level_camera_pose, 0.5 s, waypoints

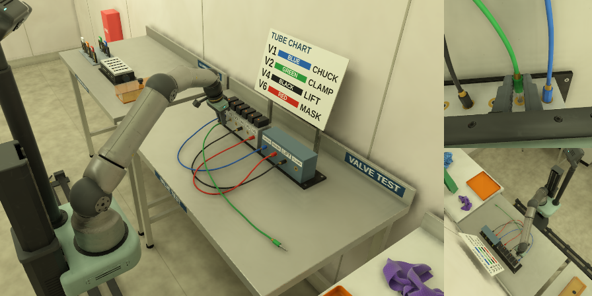R -2 840 1417, 22 97 14, -55 0 84, 13. Base. Camera 907, 0 57 82, 100 0 0
R499710604522597514445500584013 B500500500

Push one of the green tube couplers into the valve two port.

R502710606522596514445500584000
